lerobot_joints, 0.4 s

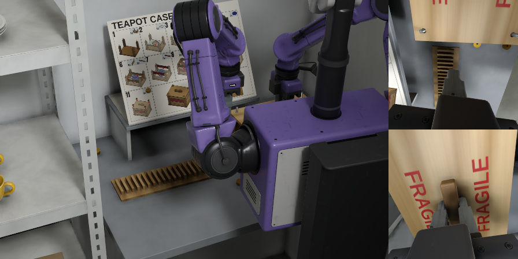R joints 159 0 30 114 1 -56 -46, 416 -74 173, 0 0 -100, 99 14 0, 22. L joints 163 6 28 115 0 -63 -37, 416 104 210, 0 0 -100, -100 0 0, 0. Torso joints 730. Base. Camera -1024 628 1133, 80 -24 -54, -28 -96 1
{"right_j1.pos": 158.6, "right_j2.pos": -0.2, "right_j3.pos": 29.7, "right_j4.pos": 114.3, "right_j5.pos": 0.8, "right_j6.pos": -55.6, "right_j7.pos": -45.6, "right_grip.pos": 23, "left_j1.pos": 163.2, "left_j2.pos": 6.4, "left_j3.pos": 28.1, "left_j4.pos": 115.4, "left_j5.pos": 0.2, "left_j6.pos": -62.9, "left_j7.pos": -37.4, "left_grip.pos": 0, "t1.pos": 729.6, "forward.pos": 0.0, "left.pos": 0.0, "turn_left.pos": 0.0}

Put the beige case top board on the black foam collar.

{"right_j1.pos": 158.6, "right_j2.pos": -0.2, "right_j3.pos": 29.7, "right_j4.pos": 114.3, "right_j5.pos": 0.7, "right_j6.pos": -55.4, "right_j7.pos": -45.7, "right_grip.pos": 46, "left_j1.pos": 163.3, "left_j2.pos": 6.2, "left_j3.pos": 28.0, "left_j4.pos": 115.4, "left_j5.pos": 0.6, "left_j6.pos": -62.8, "left_j7.pos": -37.7, "left_grip.pos": 0, "t1.pos": 729.5, "forward.pos": -0.1, "left.pos": 0.0, "turn_left.pos": 0.0}
